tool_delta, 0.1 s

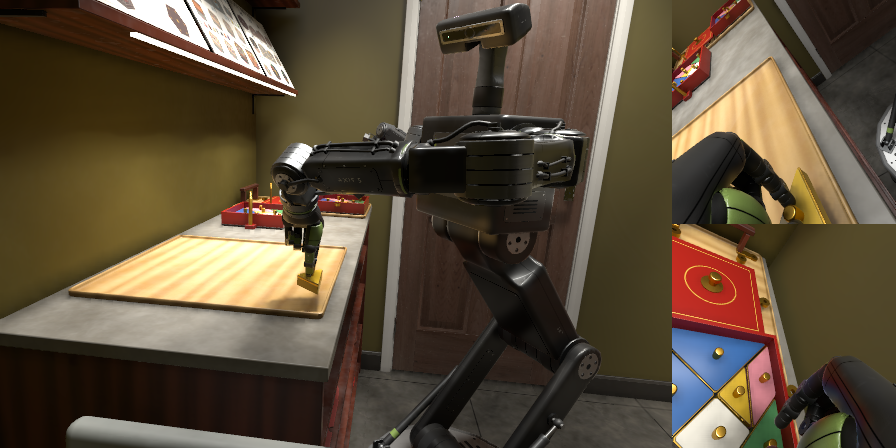R 114 194 1805, 0 100 0, -73 0 68, 7, tips 15 31 124, 15 63 126, 6 43 74, -10 41 66, -21 39 60. L -38 258 779, 0 100 0, -7 0 -100, 3, tips 15 -33 124, 16 -58 126, 7 -44 66, -10 -42 58, -22 -41 53. Base. Camera 1196, 1 22 98, 100 -4 0

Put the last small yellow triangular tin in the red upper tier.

R500500500500500500499t501500500i499499500m500500500r500500500l499500499 L504499491500500486497t501495499i501505499m500500500r500500500l501500500 B500500500
